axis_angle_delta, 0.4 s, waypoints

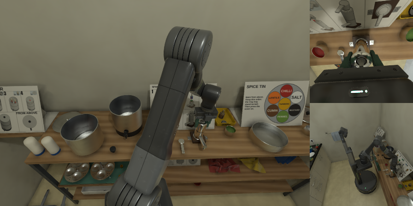R 378 -413 906, 0 0 -100, -21 -98 0, 54. Base. Camera -86 -23 1531, 74 -18 -65, -24 -97 0

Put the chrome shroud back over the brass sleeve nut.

position: 0.0 0.0 -0.5; rotation: -0.80 0.19 -0.57 0.4; gripper: 4.4
base: 0.0 0.1 0.0
